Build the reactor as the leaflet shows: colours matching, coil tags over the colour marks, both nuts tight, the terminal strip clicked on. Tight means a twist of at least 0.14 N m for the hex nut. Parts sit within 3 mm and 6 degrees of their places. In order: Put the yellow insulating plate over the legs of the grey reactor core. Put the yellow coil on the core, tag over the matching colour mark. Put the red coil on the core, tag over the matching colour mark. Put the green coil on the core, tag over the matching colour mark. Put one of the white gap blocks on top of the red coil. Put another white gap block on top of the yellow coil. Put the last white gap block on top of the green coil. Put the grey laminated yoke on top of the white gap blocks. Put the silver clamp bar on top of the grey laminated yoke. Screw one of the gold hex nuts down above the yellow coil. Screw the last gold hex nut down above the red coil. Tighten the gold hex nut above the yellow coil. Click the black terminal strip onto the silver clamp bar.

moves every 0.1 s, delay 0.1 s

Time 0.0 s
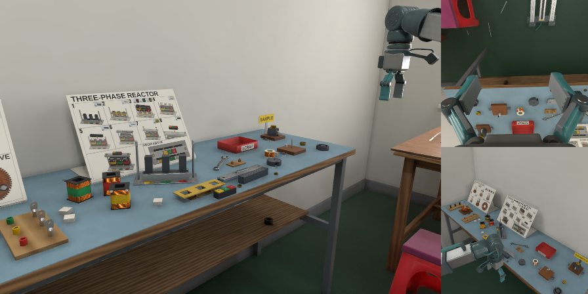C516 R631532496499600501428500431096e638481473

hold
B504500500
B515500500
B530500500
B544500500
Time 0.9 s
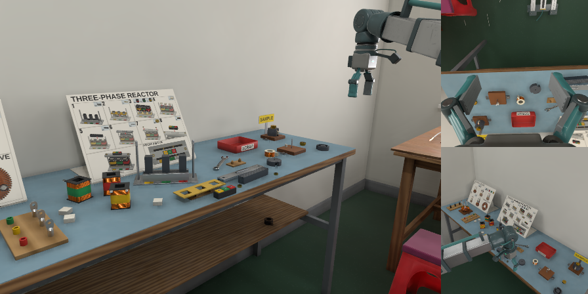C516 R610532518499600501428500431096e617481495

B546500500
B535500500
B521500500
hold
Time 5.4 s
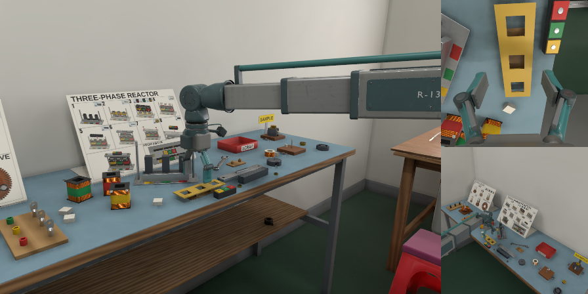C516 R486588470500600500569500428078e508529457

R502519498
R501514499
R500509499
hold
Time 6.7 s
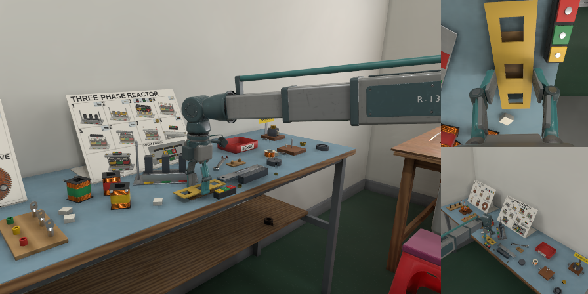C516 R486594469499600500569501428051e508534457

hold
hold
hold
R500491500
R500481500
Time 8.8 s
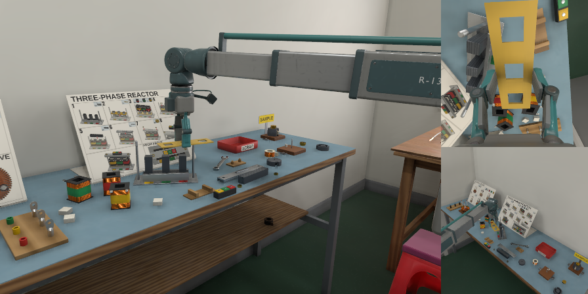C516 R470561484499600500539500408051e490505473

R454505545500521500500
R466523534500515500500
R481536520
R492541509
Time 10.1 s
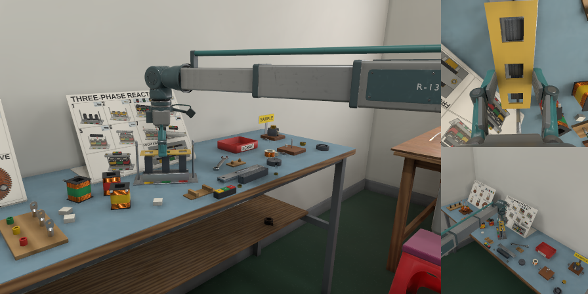C516 R456576499499600500515500401051e477518486

R499508496
R499509497
R500508498
R500506499
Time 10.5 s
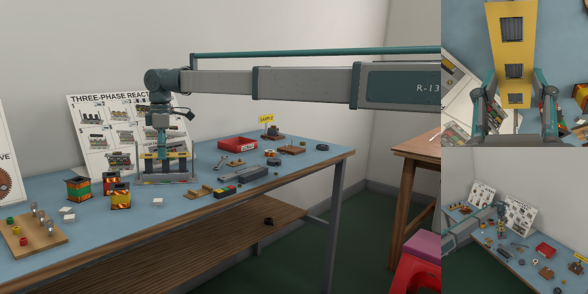C516 R455578498499600501516501401051e477520484

R501504499
hold
hold
hold
R500512499
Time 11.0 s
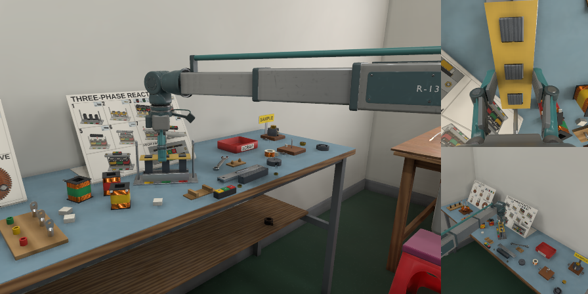C516 R456579498499600501516501401051e477521484

R500523499
R500531499
R500531498
R499525498
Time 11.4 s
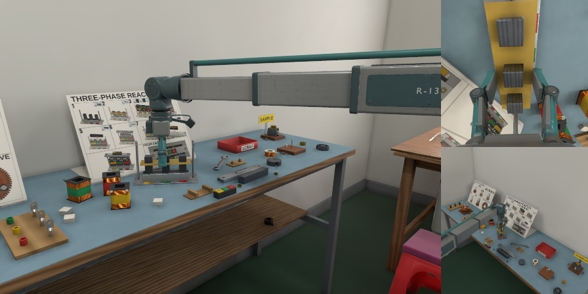C516 R456586498499600501516501401051e477528484

R499518499
hold
hold
hold
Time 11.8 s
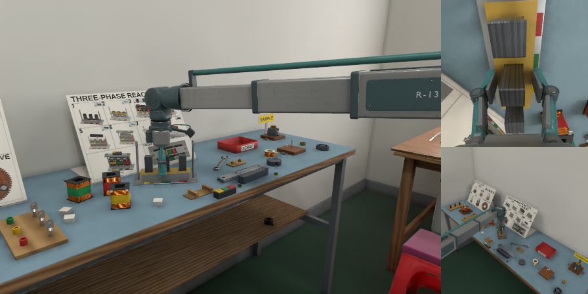C516 R455591498499600501516501401051e477532484

R500502499499500500515
hold
hold
hold
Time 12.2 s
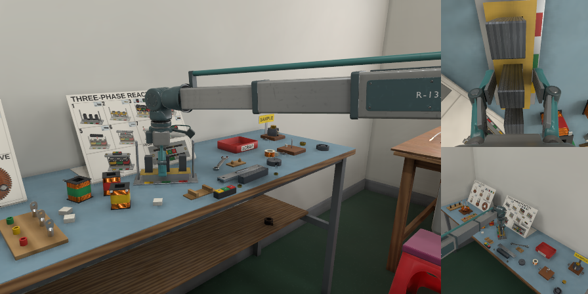C516 R455592498499600500516500401064e477532484

hold
hold
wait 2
R499485499500500500510
R497469497
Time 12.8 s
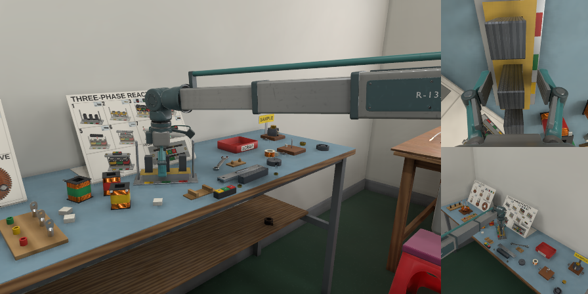C516 R455592498499600500516500401066e477532484

R494452490500499500500
R491444481500498500500
R486449467500497500500
R482460454500497500500
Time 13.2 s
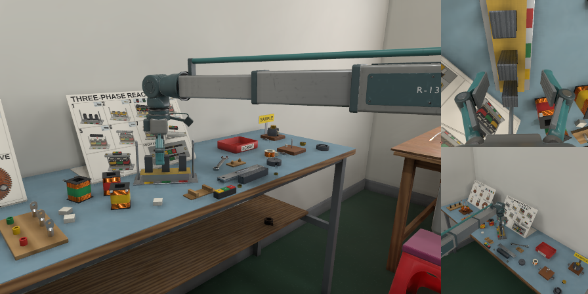C516 R453577494499600500517500401076e474517480

R477475442500497500500
R475488435500497500500
R474500432500497500500
R475509433500497500500
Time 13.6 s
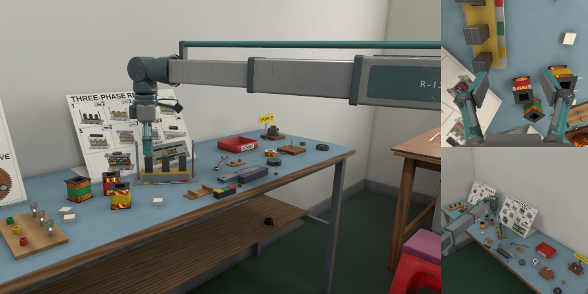C516 R446569476499600500520500402076e468512462

R476517437500497500500
R478523444
R483526455499498500500
R488527467
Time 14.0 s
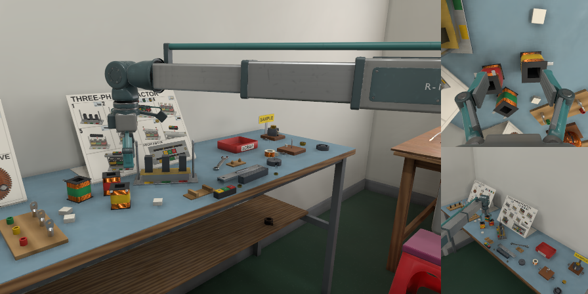C516 R438574456499600501523501403076e461518445

R493519480
hold
hold
R500501499
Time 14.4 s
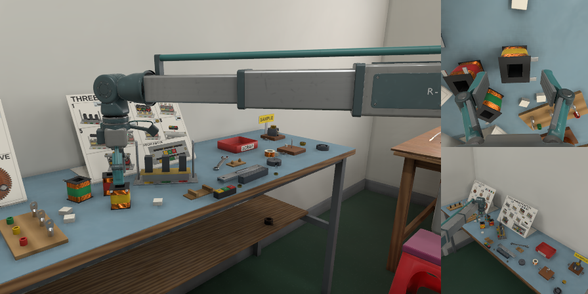C516 R436580449499600500524500403076e460522441

hold
hold
R500508501
R499516502
R499521502
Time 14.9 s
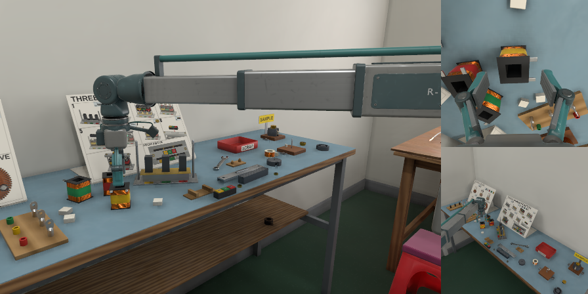C516 R436581449499600500524500403076e460524441

R499520501
R500515500
R501510500
hold
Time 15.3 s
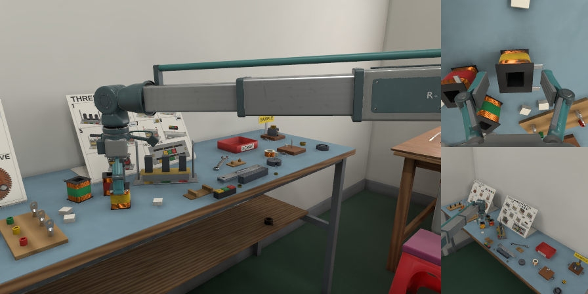C516 R436587449499600500524500403076e460529442

hold
hold
R500500500500499500461
hold
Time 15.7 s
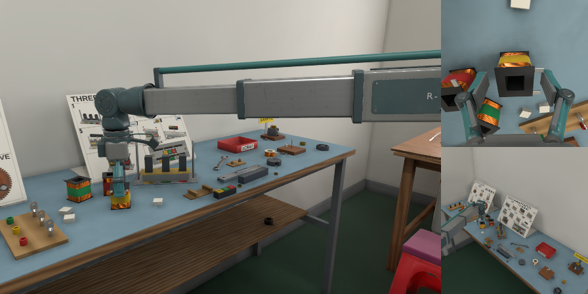C516 R436588449499600500524500403076e460529442

hold
hold
hold
hold
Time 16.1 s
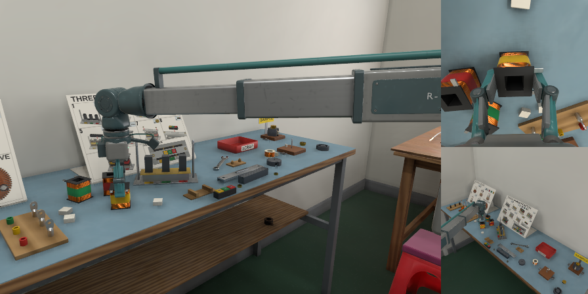C516 R436588449499600500525500403050e460529442

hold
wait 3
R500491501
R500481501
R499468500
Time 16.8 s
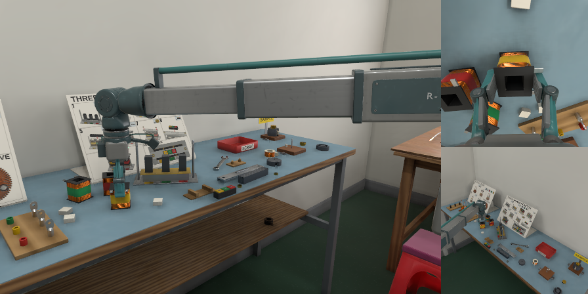C516 R436587450499600500525500403050e460527442

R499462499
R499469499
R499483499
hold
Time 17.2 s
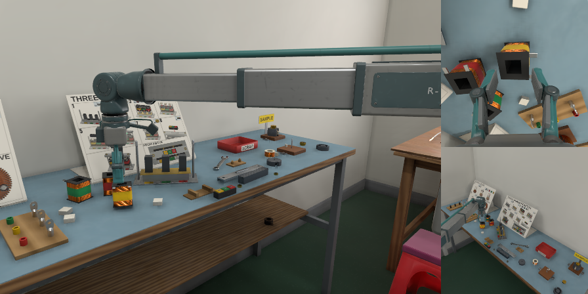C516 R436576449499600500525500403051e459519442

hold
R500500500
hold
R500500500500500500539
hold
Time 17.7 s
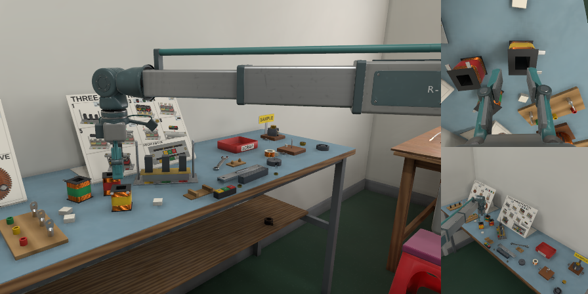C516 R435576449499600500525500403037e459518442

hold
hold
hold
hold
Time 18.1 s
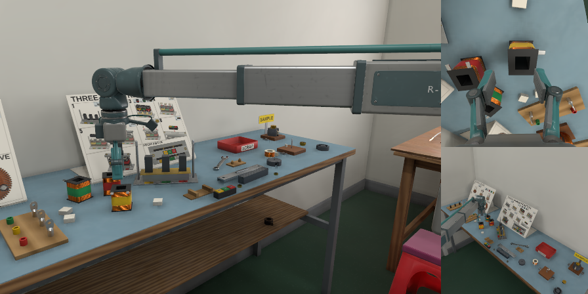C516 R435576449499600500525500403071e459518442

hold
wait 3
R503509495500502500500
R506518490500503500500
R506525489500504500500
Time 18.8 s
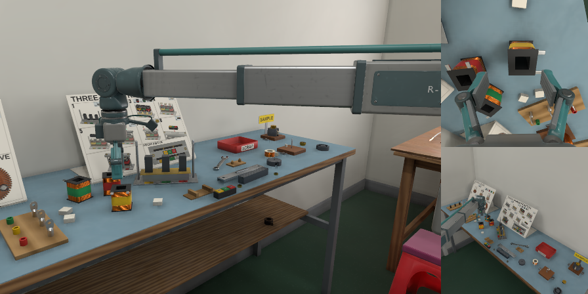C516 R436577449499600500524500403076e460520440

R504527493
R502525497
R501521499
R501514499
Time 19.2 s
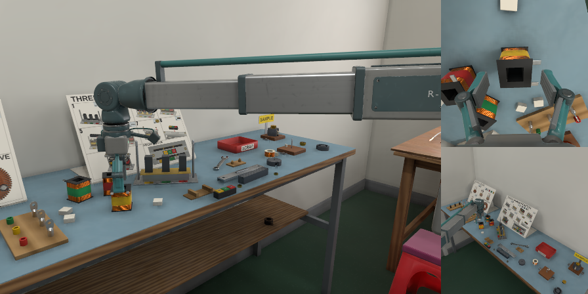C516 R437585446499600500521500402076e461528439

hold
hold
hold
hold
R500500500500500500461
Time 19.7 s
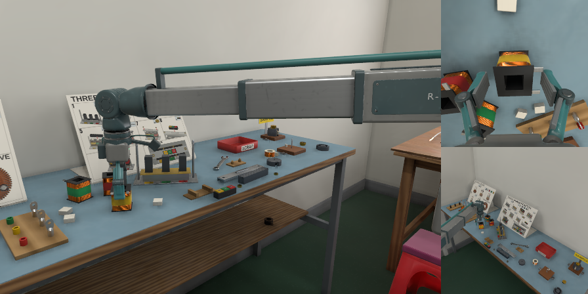C516 R437588446499600500521500402076e461529439

hold
hold
hold
hold
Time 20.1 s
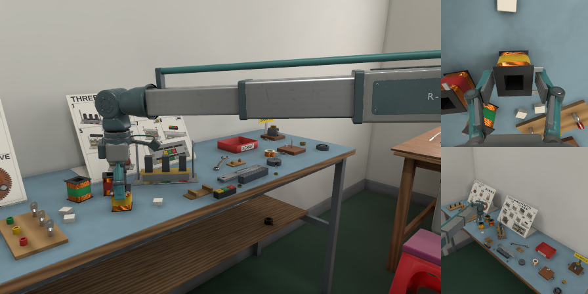C516 R437588446499600500521500402050e461529439

hold
hold
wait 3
R500491500
R500482501
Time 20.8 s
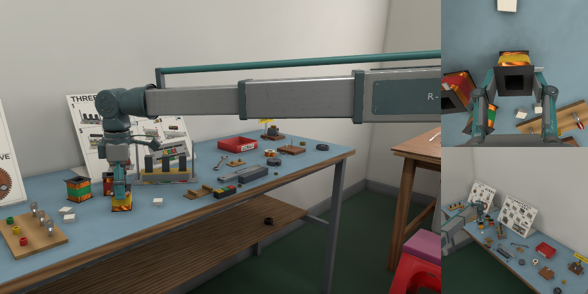C516 R437588446499600500521500402050e461529439

R500469501
R500464501
R500470501
hold
